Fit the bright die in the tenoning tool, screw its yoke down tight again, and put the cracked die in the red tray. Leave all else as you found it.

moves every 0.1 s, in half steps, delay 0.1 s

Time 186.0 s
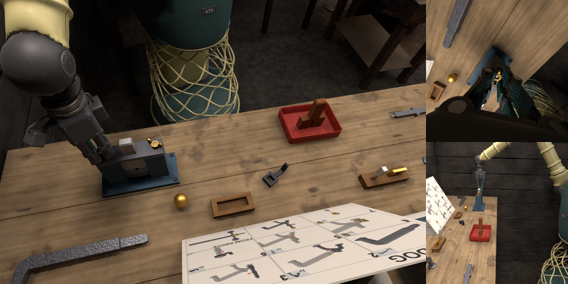C557 R441621321501600500457501590012e441501424

R500496500501620501500
R500496500500620503500
R500496500500610503500
R500496500500568503500
R500496500500524503500
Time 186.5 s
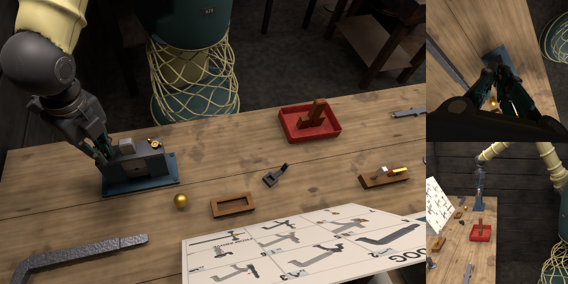C557 R441621321501600500565500576012e471508424

hold
hold
R500496500500500500514
hold
hold
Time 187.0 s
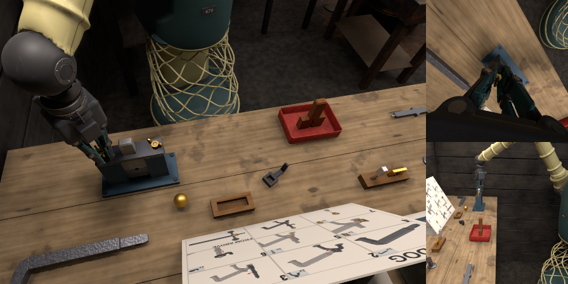C557 R441621321501600500569500572023e472508424

hold
R501492501501472501500
R501472504501424501500e435468518
R499466504500392500500
R497476503499382499500
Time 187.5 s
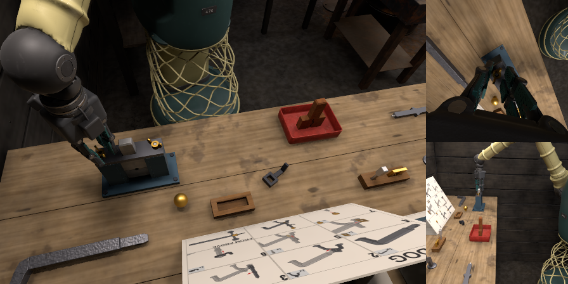C557 R441617321499600500539500592026e460503426

R501492499500380500500
R503498497500380500500
R500498500501380499500
R499498501501382499500e385498495
R500500500500380500500
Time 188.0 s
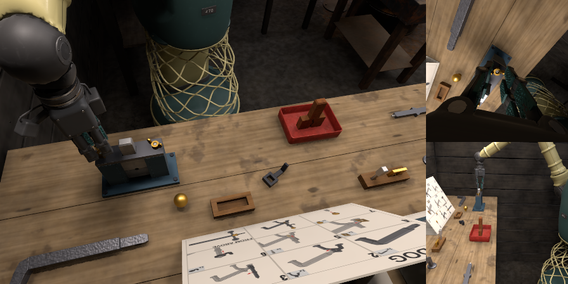C557 R441615321500600500433500575026e431499426

R500500500500380500500
R501502501500382500500
R501504501500382500500e389530485
R500514500501382499500
R499528499501382499500
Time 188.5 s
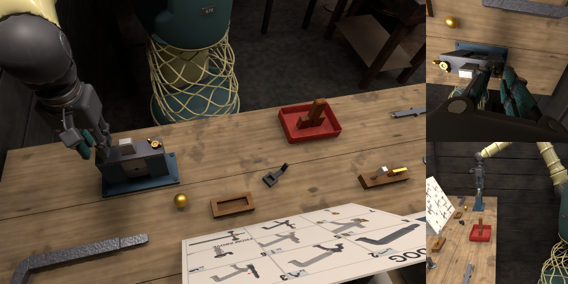C557 R441616321499600500401499483026e408503424

R501530499499406499500
R503516500499454499500
R501500501500490500474
hold
hold
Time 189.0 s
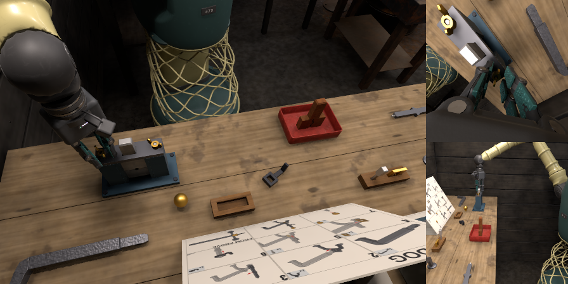C557 R441621321500600500432500427021e393511419

R500500500
R500500500500528500500
R500500500500574500500
R500500500500608500500e585464513
R501502501500620503500
